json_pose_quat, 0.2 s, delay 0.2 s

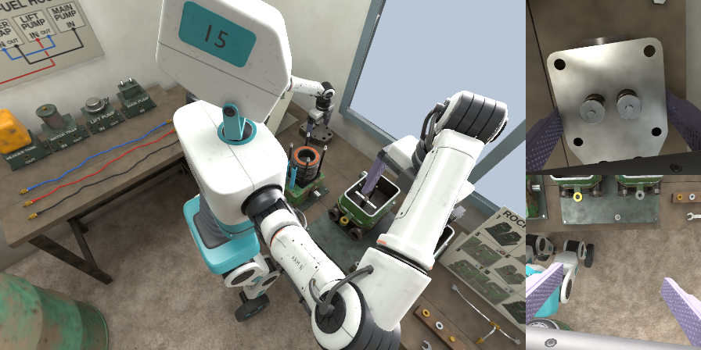R 247 -365 536, 0 0 -100, 0 -100 0, 128. L 622 271 29, 0 0 -100, 98 19 0, 116. Base. Camera -118 -462 1036, 29 51 -81, 87 -49 1
{"right": {"position": [0.247, -0.365, 0.536], "rotation": [0.000, 1.000, 0.000, 0.000], "gripper": 0.128}, "left": {"position": [0.622, 0.271, 0.029], "rotation": [0.002, -0.636, -0.772, 0.000], "gripper": 0.116}, "base": [0.000, 0.000, 0.000]}

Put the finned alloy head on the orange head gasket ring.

{"left": {"position": [0.622, 0.271, 0.041], "rotation": [0.001, -0.636, -0.772, -0.001], "gripper": 0.106}}
